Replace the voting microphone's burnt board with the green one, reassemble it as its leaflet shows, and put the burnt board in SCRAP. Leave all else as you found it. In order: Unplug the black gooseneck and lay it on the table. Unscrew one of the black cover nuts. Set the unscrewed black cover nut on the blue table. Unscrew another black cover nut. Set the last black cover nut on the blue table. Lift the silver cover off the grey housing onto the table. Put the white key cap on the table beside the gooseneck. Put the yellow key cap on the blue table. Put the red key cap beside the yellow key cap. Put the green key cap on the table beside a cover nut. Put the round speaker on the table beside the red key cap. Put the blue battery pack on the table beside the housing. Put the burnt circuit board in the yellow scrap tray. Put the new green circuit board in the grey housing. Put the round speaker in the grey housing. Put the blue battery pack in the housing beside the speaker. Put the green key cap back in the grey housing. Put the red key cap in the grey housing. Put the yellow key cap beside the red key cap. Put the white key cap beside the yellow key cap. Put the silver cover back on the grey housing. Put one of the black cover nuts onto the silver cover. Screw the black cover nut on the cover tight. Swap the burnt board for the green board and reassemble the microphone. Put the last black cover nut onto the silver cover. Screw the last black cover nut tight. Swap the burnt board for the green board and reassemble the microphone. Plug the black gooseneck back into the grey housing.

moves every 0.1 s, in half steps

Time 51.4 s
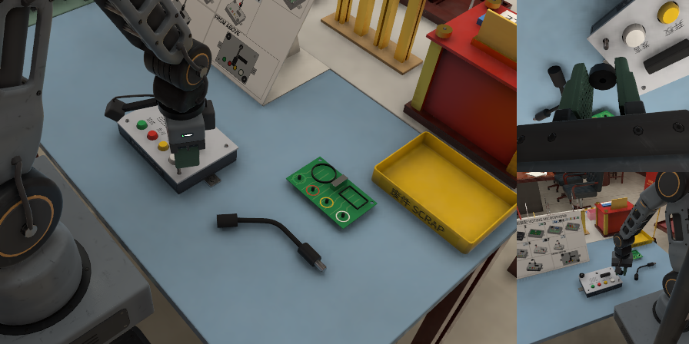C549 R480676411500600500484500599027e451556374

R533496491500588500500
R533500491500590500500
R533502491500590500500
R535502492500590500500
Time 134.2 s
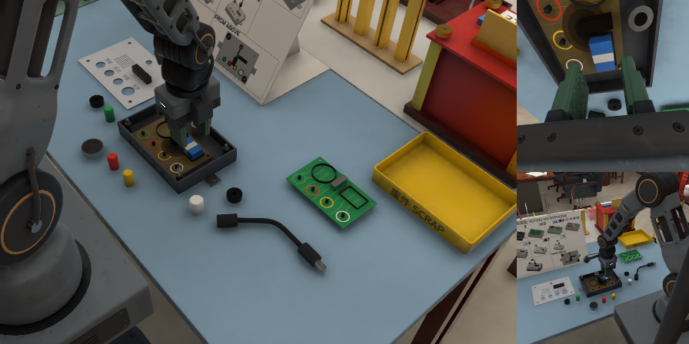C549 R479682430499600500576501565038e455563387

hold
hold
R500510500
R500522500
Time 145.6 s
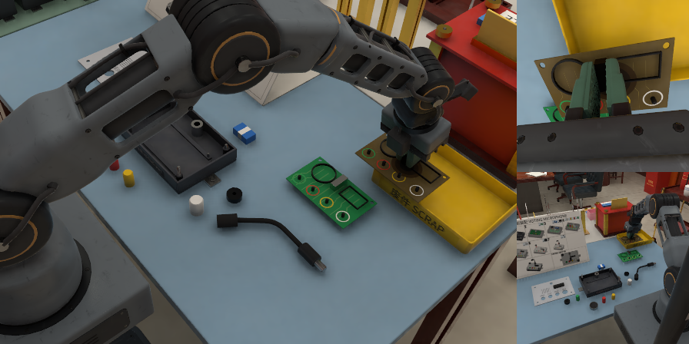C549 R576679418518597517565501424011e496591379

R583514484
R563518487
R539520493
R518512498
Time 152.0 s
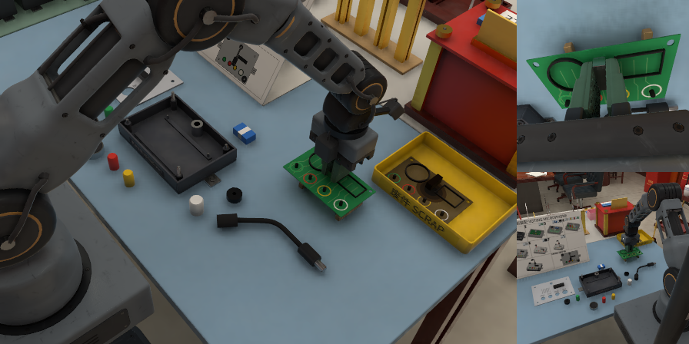C549 R541683413500600500565500424011e486579381

R436462523
R418478529
R409488532
R404492534
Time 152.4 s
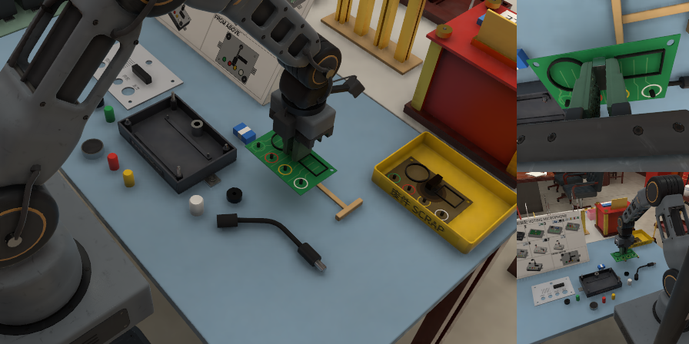C549 R525678418500600500565500424011e476571382

R401496535
R399498534
R399500534
R399502534
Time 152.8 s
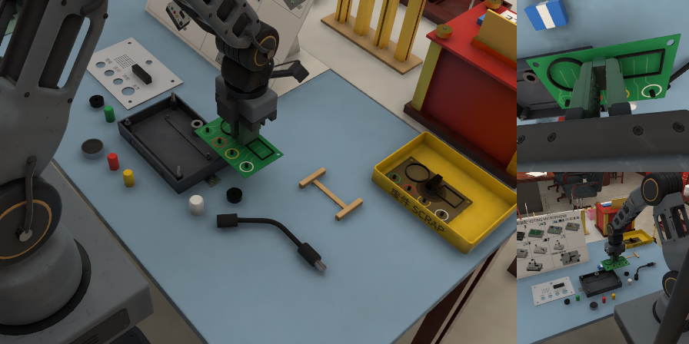C549 R500678427501600500565499424011e465565384

R401504535
R404508534
R409512532
R418516529
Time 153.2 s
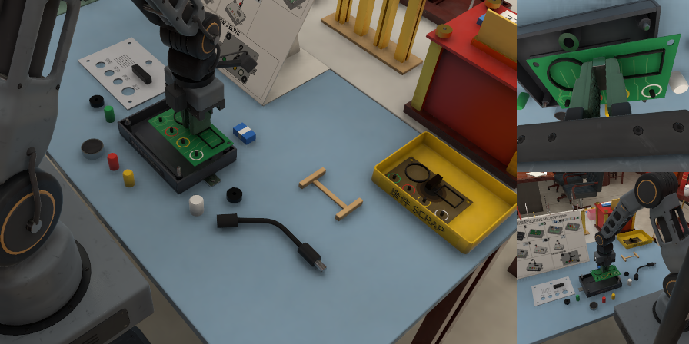C549 R480680434501600500565499424011e455564388

R441522520
R465526512
R485518507
hold
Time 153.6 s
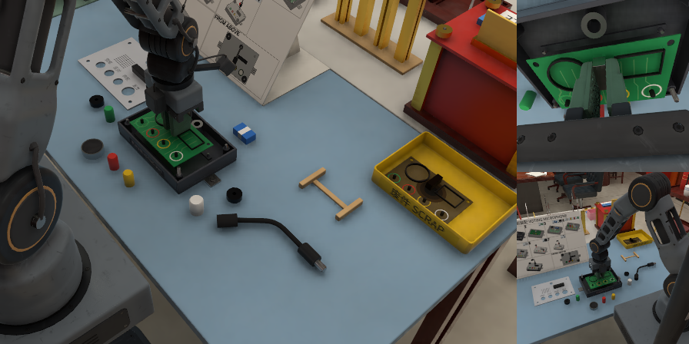C549 R473684437500600500565500424011e453565392

hold
hold
R500512500
R501524498
R501528498
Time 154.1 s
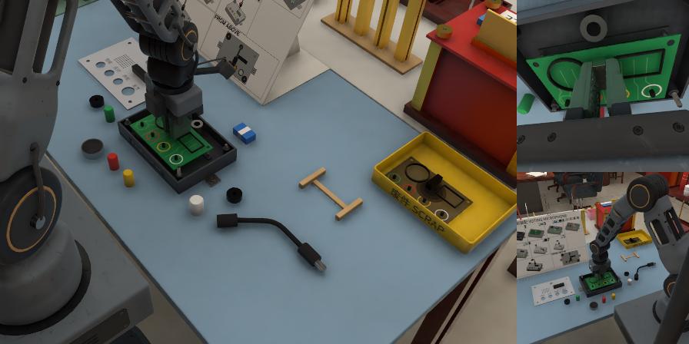C549 R473687436500600500565500424011e453567394

R500524500
R500520500
R500518500
hold
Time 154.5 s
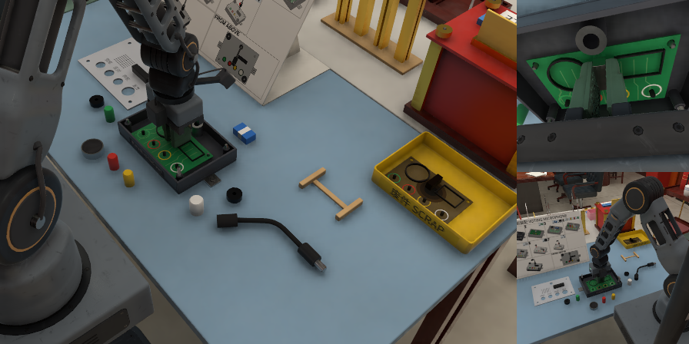C549 R473691436500600500565500424011e455569397

hold
hold
R500502500500500500517
hold
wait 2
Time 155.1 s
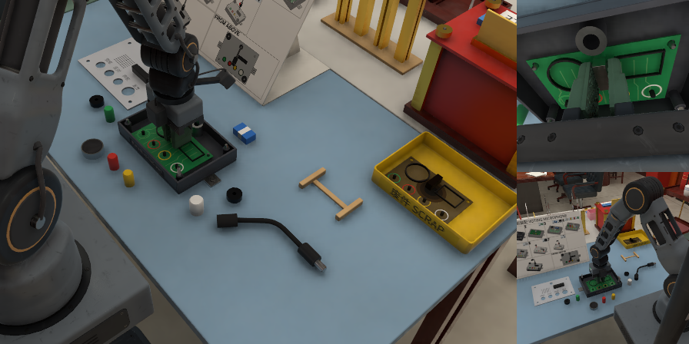C549 R473691436500600500565500424019e455569397

hold
R500500500
R500498500
R500482500
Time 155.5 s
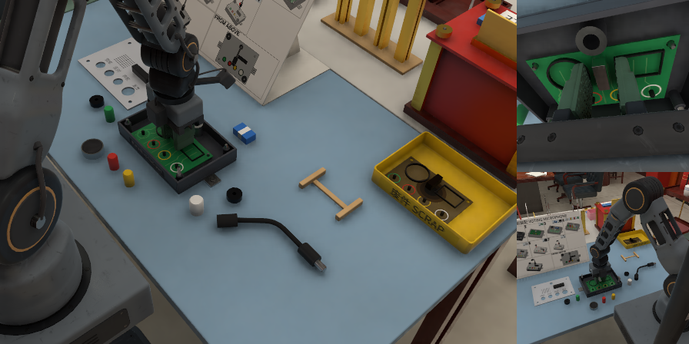C549 R473691436500600500565500424028e455569397

R497464501500496500523
R479454498500478500500
R460452493500454500500
R441464492500430500500
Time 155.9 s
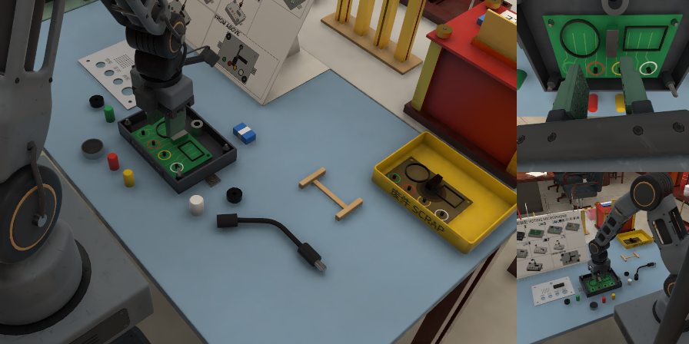C549 R467681435500600500582500443040e450563390

R431482491500416500500
R426494491500412500500
R424498491500410500500
R424502491500410500500
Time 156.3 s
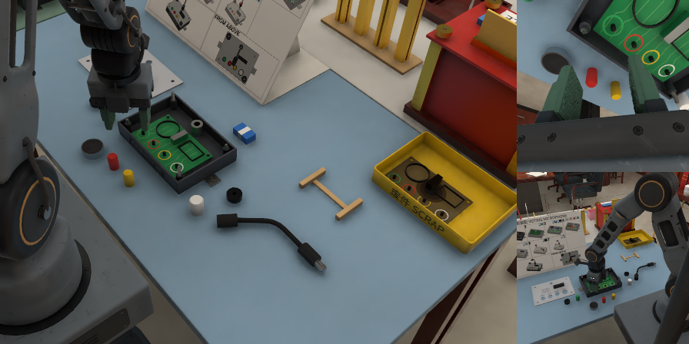C549 R450680433501600500600499507051e442560387

R424506491499412502500
R427518489499416502500
R437528491500426500500
R462536494500452500500
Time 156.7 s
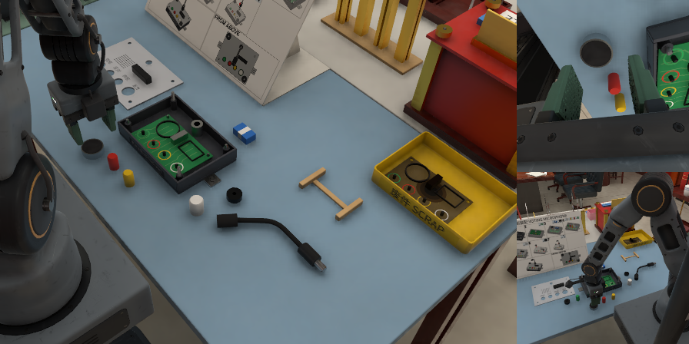C549 R436684431501600500578500562051e435561389

R485536499499482502500
R498524499499496502500
hold
hold
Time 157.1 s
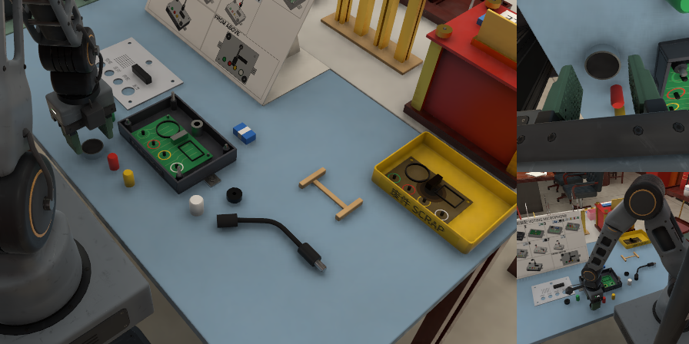C549 R435689431500600500576500566051e434563393

hold
R500512500
R500524500
R500528500
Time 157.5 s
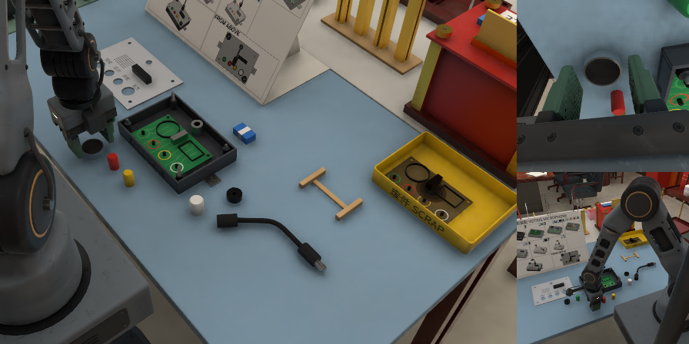C549 R435692431500600500576500565051e434565396

R500526500
R500516500
hold
hold
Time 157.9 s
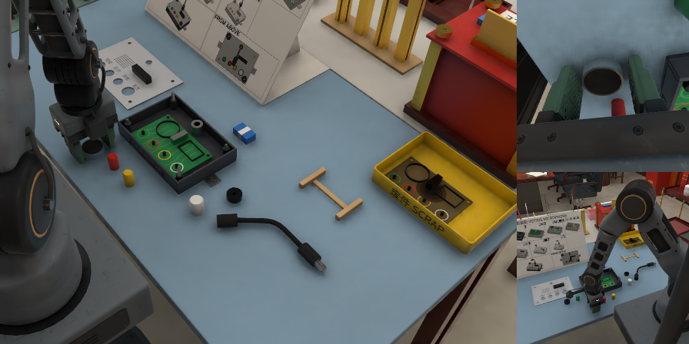C549 R435695431500600500576500565051e434567399

R500500500501500498460
R500500500501500498460
R500500500500500500460
hold
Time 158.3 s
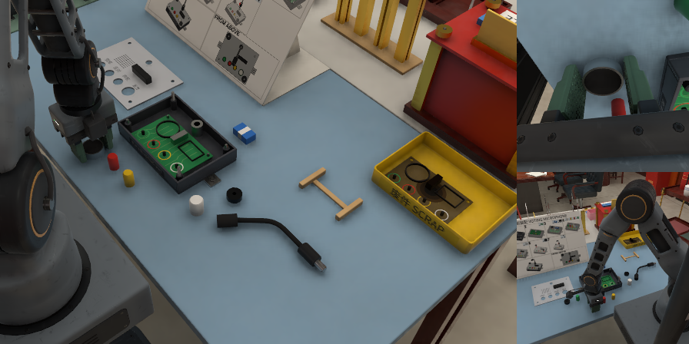C549 R435695431500600500576500565040e434567399

R500500500500500500460
R500500500500500500490
R501498498500500500490
R501482498500500500490
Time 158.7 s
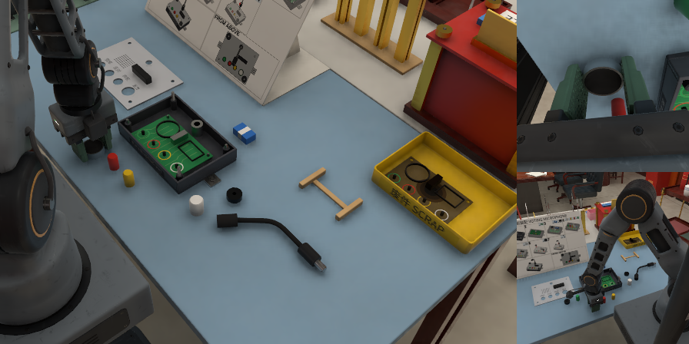C549 R435694431500600500576500565039e434567398

R500462500
R504442501
R513434505
R543446516
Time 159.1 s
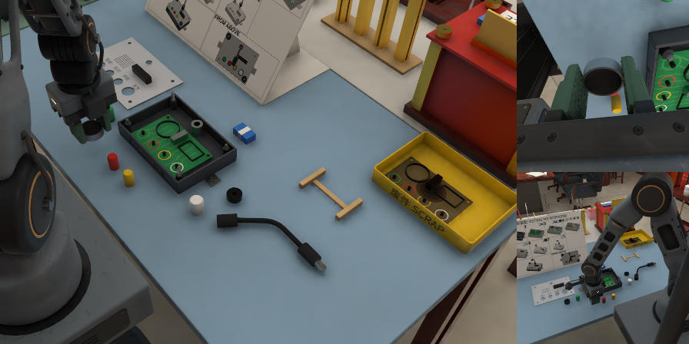C549 R437682432500600500576500565039e435561389

R571464527
R590484532
R596496534
R594508534
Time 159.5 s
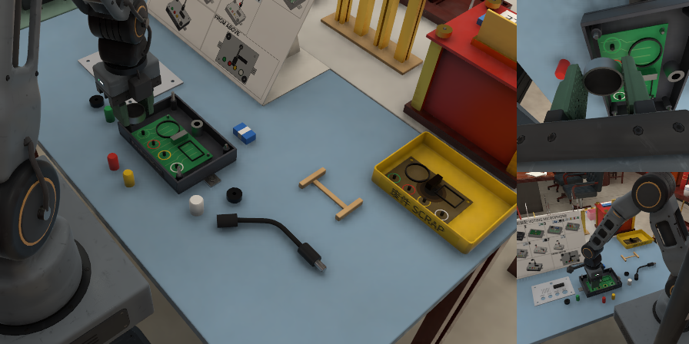C549 R457679439500600500576500565039e443561389

R582518531
R558528522
R532530512
R513520505
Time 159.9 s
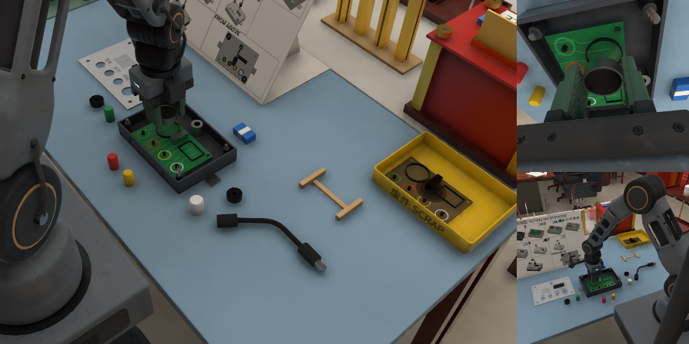C549 R467684443500600500576500565039e450567395

hold
hold
hold
R498512499
R499522497
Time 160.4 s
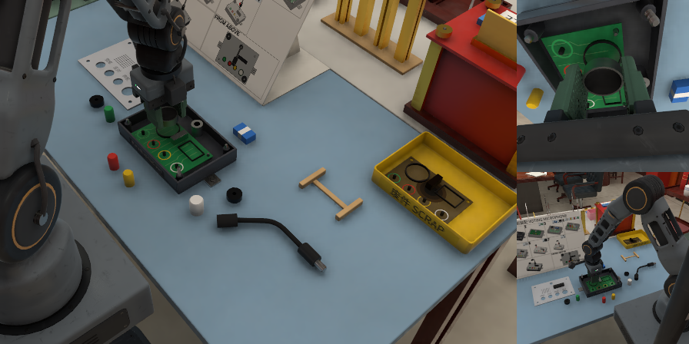C549 R467685443500600500576500565039e450568396

R500524500
R500524500
R500520500
R500516500
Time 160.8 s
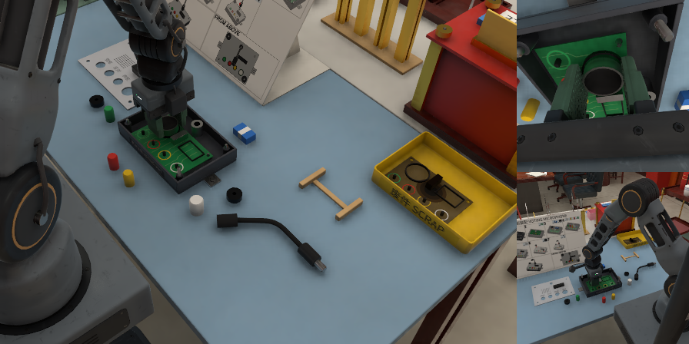C549 R467691443500600500576500565039e451570399

hold
hold
R500502500500500500515
R500502500500500500513
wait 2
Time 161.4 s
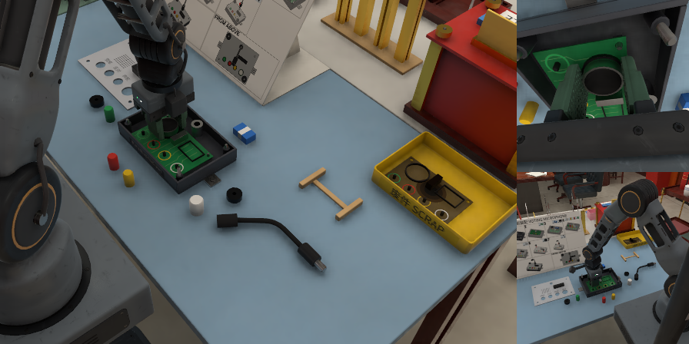C549 R467691443500600500576500565042e452571400

hold
hold
R500498500
R500484500
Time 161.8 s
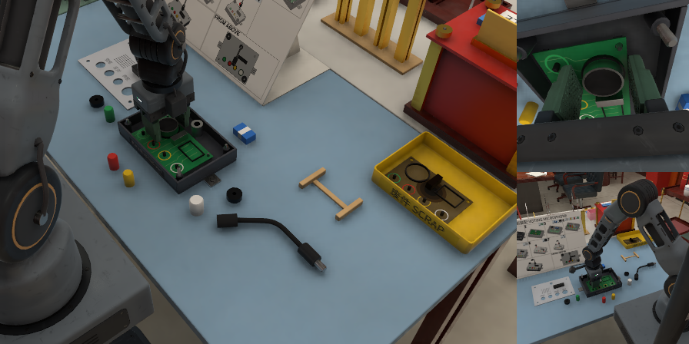C549 R467691443500600500576500565052e452571400

R504468500500500500486
R522456500
R545456500
R568468502
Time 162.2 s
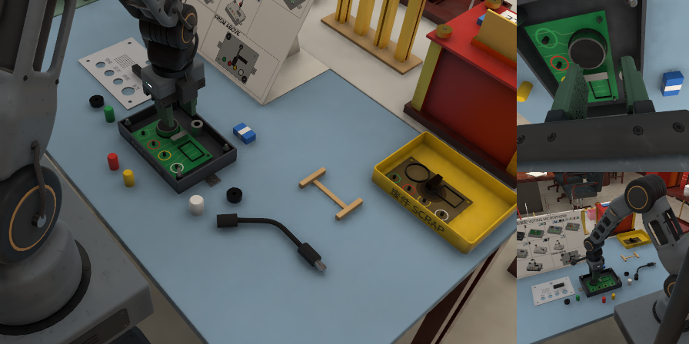C549 R474682443500600500576500565038e452567395

R585484502
R594496501
R594504501
R585514502
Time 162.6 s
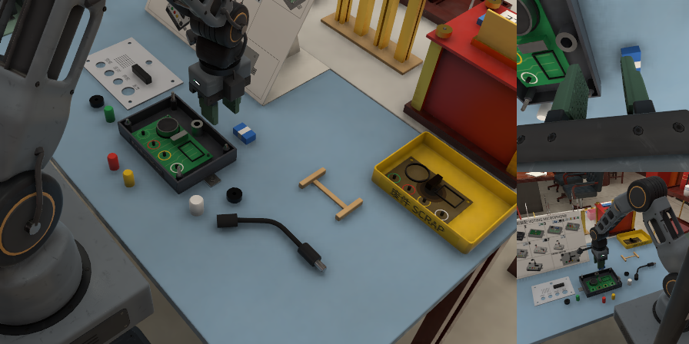C549 R494682444500600500576500565038e461570394

R574524502
R547532501
R522532500
R506520500
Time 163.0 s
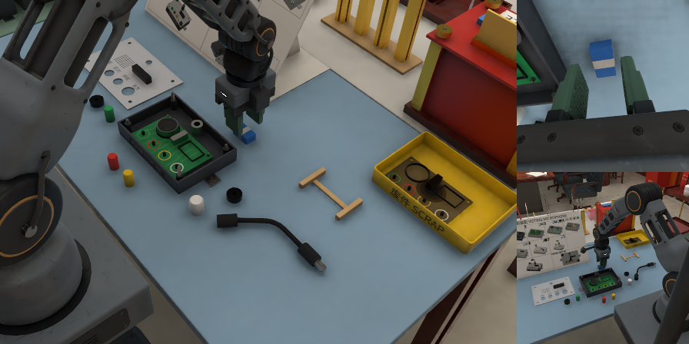C549 R503688444500600500576500565038e468577397

hold
hold
hold
R500512500
R500524500
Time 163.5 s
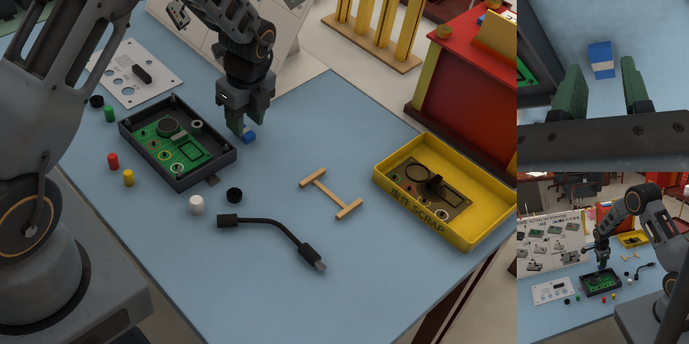C549 R503689444500600500576500565038e469578398

R500530500500502500500
R500526500
R500516500
hold
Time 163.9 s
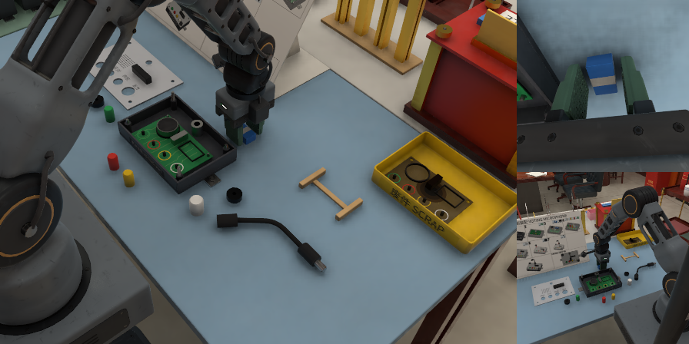C549 R503694444500600500576500565038e470581400

hold
R498500499500500500463
hold
R500500500
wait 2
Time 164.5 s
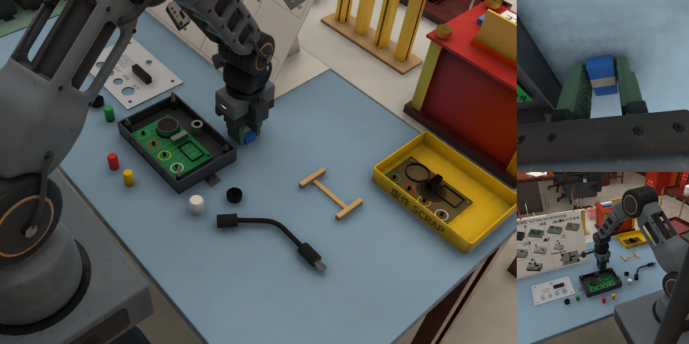C549 R503695444500600500576500565025e470581400

hold
hold
hold
R500496500
R500482500
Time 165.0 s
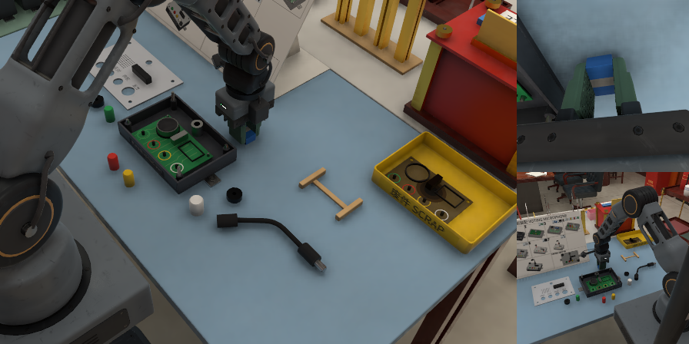C549 R503694444500600500576500565023e470580400

R498462499
R491444495
R478436485
R451452471
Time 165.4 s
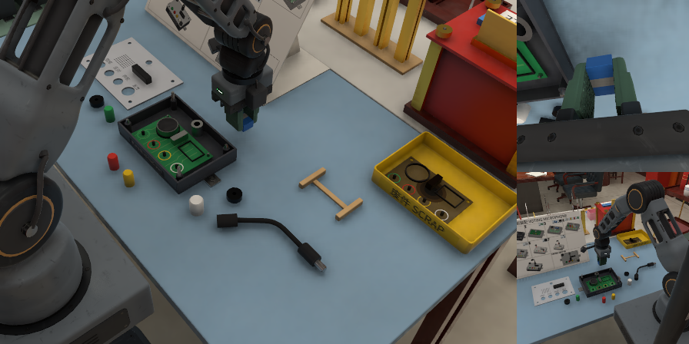C549 R501683443500600500576499565023e466573395

R425476456
R416494451
R420506452
R443518465
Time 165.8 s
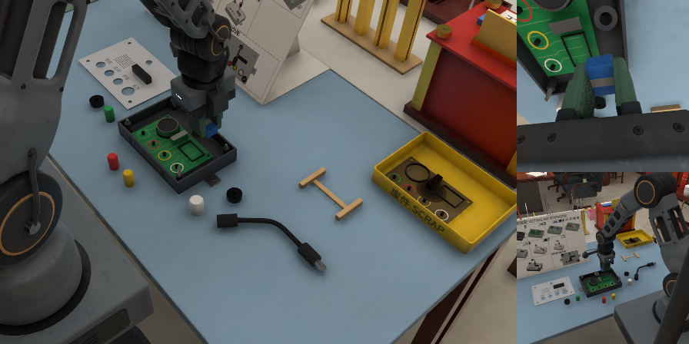C549 R484681433501600500576499565023e457564388

R467524481
R486518492
hold
hold
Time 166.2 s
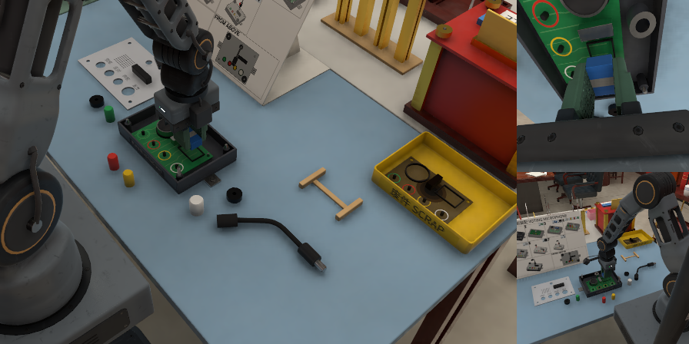C549 R479684430500600500576500565023e456564389

hold
hold
R502510501
R503520499499498502500
R501526498
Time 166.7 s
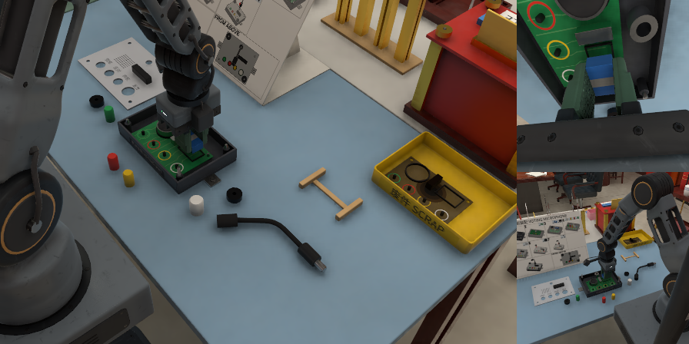C549 R479687430500600500576500565023e457566390

R500524500
R500520500
R500516500
hold
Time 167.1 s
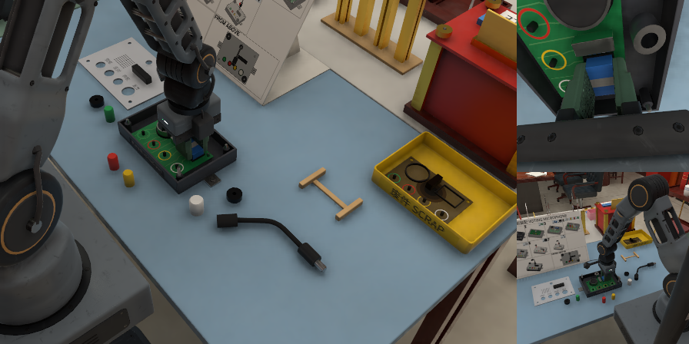C549 R479691430499600500576501565023e459568393

hold
hold
hold
R500504500500500500514
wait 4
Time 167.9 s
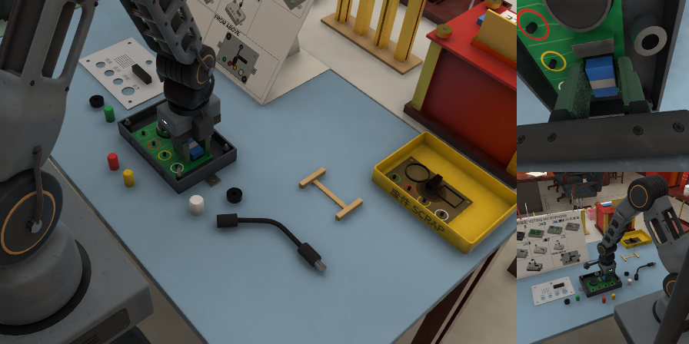C549 R479692430500600500576501565037e459569394

hold
R500490500
R500474500
R490460503
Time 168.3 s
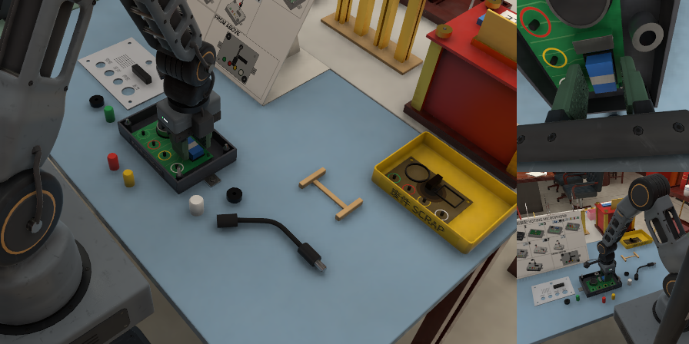C549 R479689430500600500576501565037e458567392

R476452512
R458456525500500500495
R439470537
R425484544
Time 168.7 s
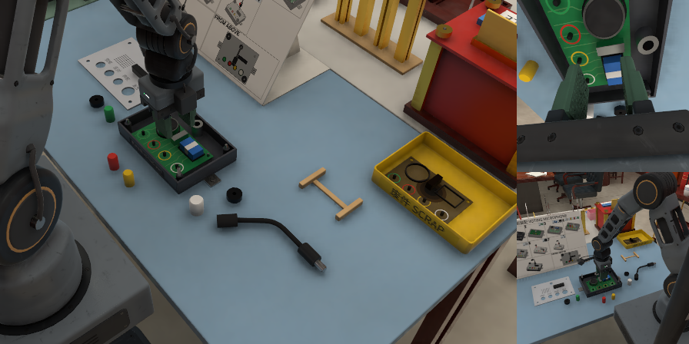C549 R471680435500600500576500565036e450563389

R418492546500500500506
R416498547
R416502547
R421508545
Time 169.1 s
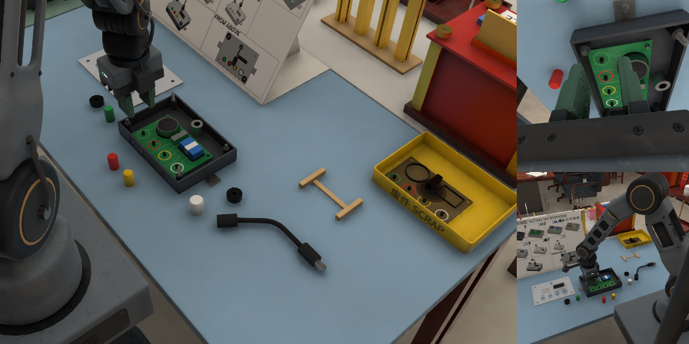C549 R452679445501600500576500565032e442564393

R426512542
R442518534
R464524521
R481522510
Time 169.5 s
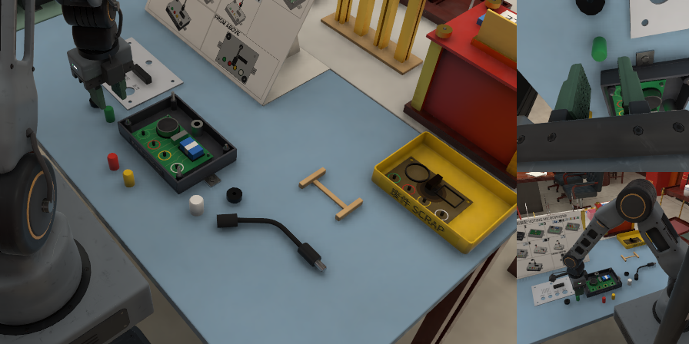C549 R440683452500600499576500565032e436568399

R494510504502500501500
hold
R501500498
hold
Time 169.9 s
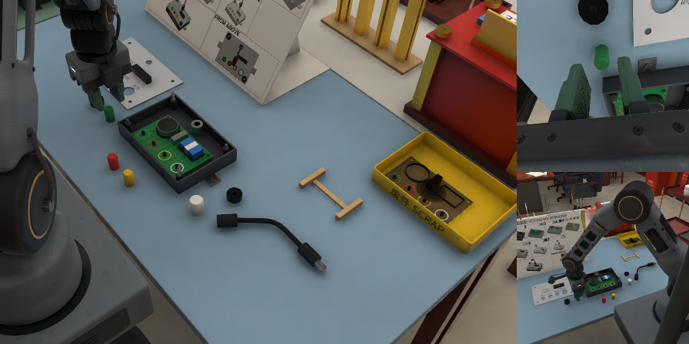C549 R439684453500600500576500565032e436569400

R500508500
R500518500
R500528500
R501530498
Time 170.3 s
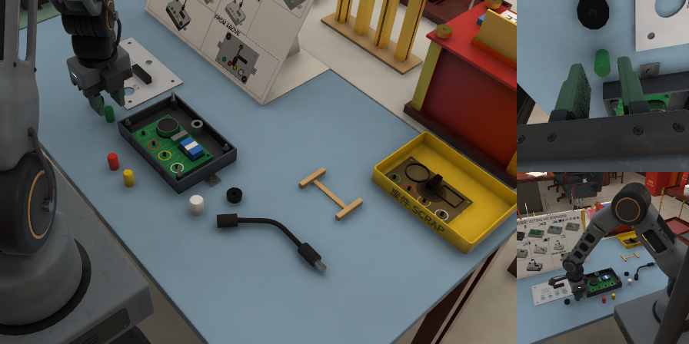C549 R439688453500600500576500565032e436570402

R501522498
R500510500
hold
hold
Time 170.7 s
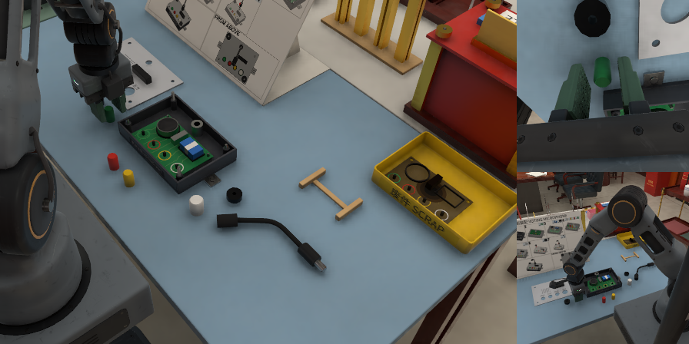C549 R439691453500600500576500565032e436572404

R500500500500500500468
hold
hold
hold
hold
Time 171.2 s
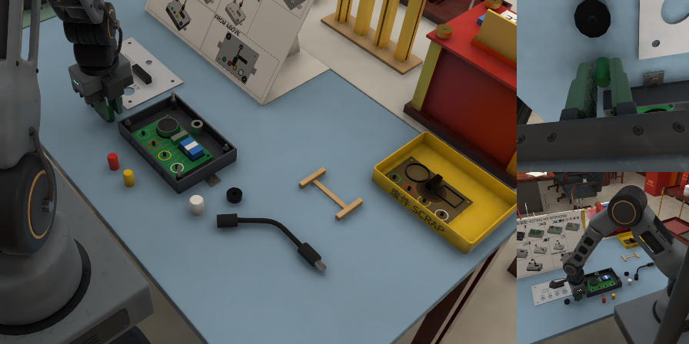C549 R439691453500600500576500565017e436572404

hold
R501490498
R501474498
R501456498
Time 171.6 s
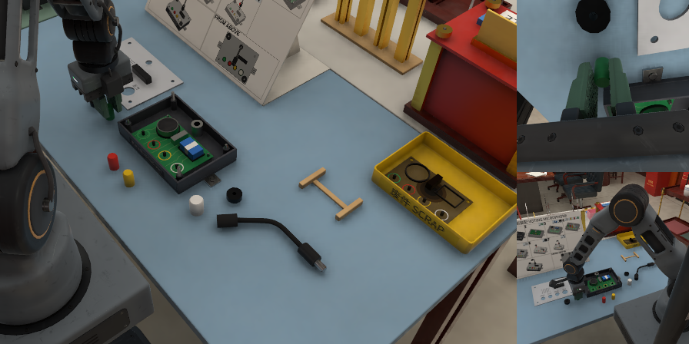C549 R439688453500600500576500565016e436571403

R503440499
R520442486
R547458467
R565482454
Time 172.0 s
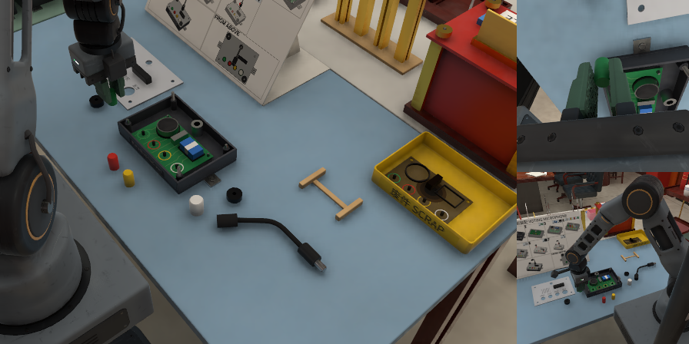C549 R444677449500600500576500565016e438564394

R570500452
R558516460
R535526475
R515522489
